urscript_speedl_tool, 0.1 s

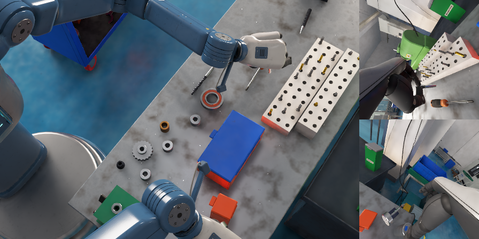R 64 1067 116, 0 100 0, 81 0 -59, 136, tips 21 -15 175, 30 148 177, 6 149 178, -18 150 173, -40 147 146. L 259 1226 737, 27 82 51, -96 20 19, 0, tips 24 -55 154, 26 -79 156, 10 -64 89, -14 -61 80, -31 -59 73. Camera 1370, -3 92 39, 100 3 0

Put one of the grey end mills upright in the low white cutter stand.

speedl(in_tool([0.000, 0.000, 0.000, 0.00, 0.00, 0.00]), a=5) # right
rq_move(0) # right
set_thumb([0.000, 0.000, 0.000]) # right
set_index([0.000, 0.000, 0.000]) # right
set_middle([0.000, 0.000, 0.000]) # right
set_ring([0.000, 0.000, 0.000]) # right
set_little([0.000, 0.000, 0.000]) # right
speedl(in_tool([0.031, -0.104, -0.004, 0.29, -0.23, 0.58]), a=5) # left
rq_move(255) # left
set_thumb([0.000, 0.000, 0.000]) # left
set_index([0.000, 0.000, 0.000]) # left
set_middle([0.000, 0.000, 0.000]) # left
set_ring([0.000, 0.000, 0.000]) # left
set_little([0.000, 0.000, 0.000]) # left
